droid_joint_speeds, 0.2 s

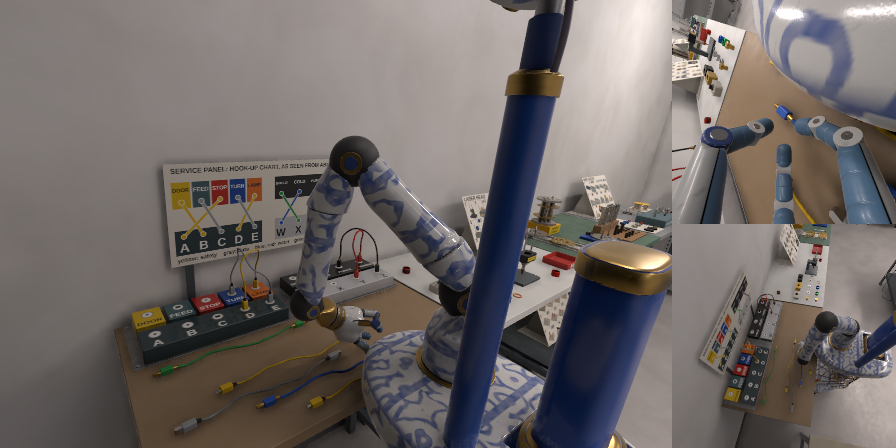R joints -40 40 3 132 -42 61 -3, 286 19 58, -5 -81 -59, 6 59 -81, 27, tips 0 -22 147, 19 11 146, -19 11 146. Torso joints 577. Base. Camera -284 596 611, 76 -58 -30, -59 -81 6

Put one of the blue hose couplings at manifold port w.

[0.08, 0.08, -0.12, 0.13, -0.21, -0.25, 0.08, 0.81, 0.000, 0.000, 0.000, 0.000, 0.000, 0.000, 0.000, 0.000, 0.000, 0.000, 0.000, 0.000, 0.00]
